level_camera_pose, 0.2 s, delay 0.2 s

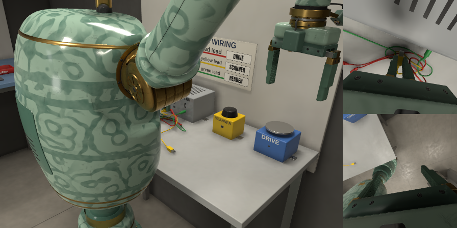R 258 193 567, 0 100 0, 56 0 -83, 110. L -17 524 1205, 0 100 0, 78 0 -62, 14. Base. Camera 584, 0 42 91, 100 -1 0
R564548392500600500556500417110 L496631551500600500578500438014 B500500500

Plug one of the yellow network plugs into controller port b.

R565548392 L499632557500600500570500428000
